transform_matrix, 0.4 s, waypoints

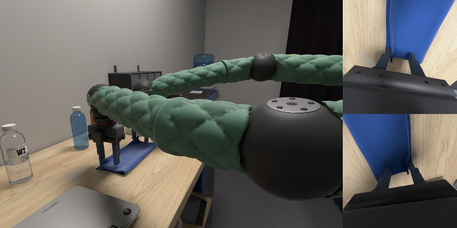R 1079 -28 36, 14 0 -99, 99 2 14, 50. L 1074 170 35, -1 0 -100, -100 -3 1, 50. Camera 659 604 336, 38 -89 -25, -92 -39 -1
right matrix: -0.022 0.990 0.136 1.079 1.000 0.022 0.003 -0.028 0.000 0.136 -0.991 0.036; gripper: 0.050
left matrix: 0.025 -1.000 -0.006 1.074 -1.000 -0.025 -0.002 0.170 0.001 0.006 -1.000 0.035; gripper: 0.050

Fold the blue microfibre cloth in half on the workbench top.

right matrix: -0.023 0.985 0.170 1.102 1.000 0.022 0.008 -0.027 0.004 0.171 -0.985 0.037
left matrix: 0.025 -0.999 0.036 1.099 -1.000 -0.025 -0.002 0.170 0.003 -0.036 -0.999 0.032
